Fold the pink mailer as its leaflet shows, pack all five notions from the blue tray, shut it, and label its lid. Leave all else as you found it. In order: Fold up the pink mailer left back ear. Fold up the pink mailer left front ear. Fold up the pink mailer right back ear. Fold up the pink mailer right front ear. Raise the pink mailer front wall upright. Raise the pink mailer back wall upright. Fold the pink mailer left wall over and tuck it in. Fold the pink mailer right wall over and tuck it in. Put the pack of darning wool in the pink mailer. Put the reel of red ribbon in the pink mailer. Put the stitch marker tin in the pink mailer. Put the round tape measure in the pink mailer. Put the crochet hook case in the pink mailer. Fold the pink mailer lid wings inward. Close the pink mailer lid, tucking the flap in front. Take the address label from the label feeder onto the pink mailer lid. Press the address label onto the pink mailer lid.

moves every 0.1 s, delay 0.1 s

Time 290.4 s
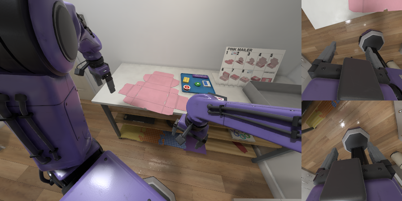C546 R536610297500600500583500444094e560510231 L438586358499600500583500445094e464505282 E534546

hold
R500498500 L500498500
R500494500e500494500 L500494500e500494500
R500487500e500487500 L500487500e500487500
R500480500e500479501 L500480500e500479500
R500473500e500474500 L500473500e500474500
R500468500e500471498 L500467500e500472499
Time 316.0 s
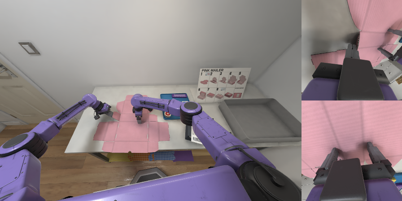C551 R477681357500600500501500600093e544599315 L425672355540592500592460500002e386595277 E491550

L530498502499500517500
L530505502499500513500e518497517
L529512502499500510500
L527517502500500508500
L523523502500500506500
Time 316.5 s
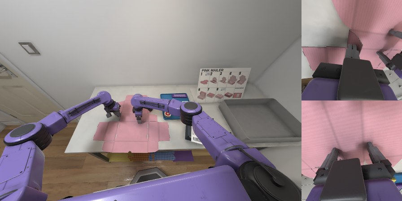C551 R477681357500600500501500600093e544599315 L437671355518598499598482500002e392591284 E491550

L518523503500500504500
L507500503500500505500
R500513498 L494472503500500508500e497482503
R500502491 L477452501500500510500e485471497
R500491481 L462451496499500510500e477471490
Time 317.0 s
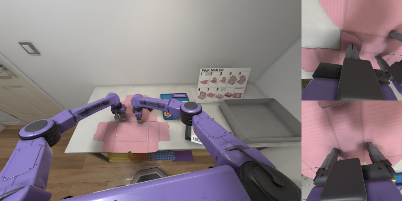C551 R477681357500600500501500600093e544599314 L443674355509600500600491500002e397590287 E491550

R500489463 L452465483499500507500e467477479
R501488450500500500460e527495505 L451481467499499504500e459485467
R501492439500500500460e524496504 L458498450500498502500e456492458
R501495434500500500473e520498502 L466511440500497500500e458498453
R500496434e515497502 L473519435499497500500e462501451
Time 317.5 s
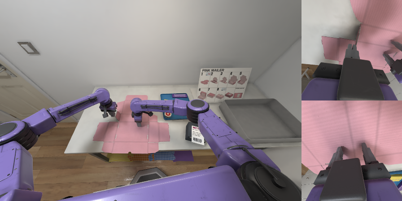C551 R477678342500600500501500600053e553597315 L427660346500600500600500501002e384582278 E491550

R500496434e510497501 L476522435499496500500e466502451
R501497433e505498501 L478523434499496500500e471502450
R502498434e502500500 L478522435499496500500e474502448
R502503440e498503499 L479522433499496500500
R500508450e494506498 L480522436499496500500
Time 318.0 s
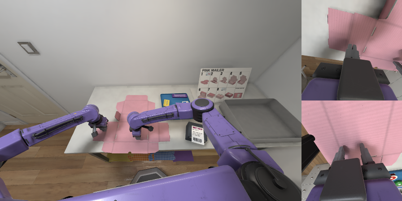C551 R477676316499600501501499600050e557596316 L417668321500600500600500506002e371582258 E491550

R499509467e494506498 L483526447
L487529461499497500500
R500502494 L492524477
L496515489500499500500
hold
